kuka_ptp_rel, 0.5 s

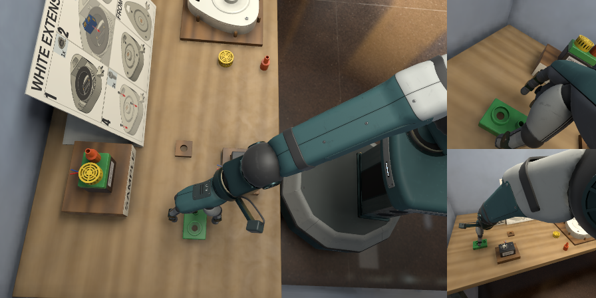R joints -25 28 97 15 26, 624 294 57, -2 28 -96, 100 8 0, 49, tips 15 3 124, 15 90 125, 6 44 74. Torso joints 480. Camera 604 366 769, -3 -32 -95, -99 -11 7

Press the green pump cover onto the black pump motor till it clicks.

PTP_REL {A1 -0.17, A2 2.76, A3 1.68, A4 -4.43, A5 0.13}
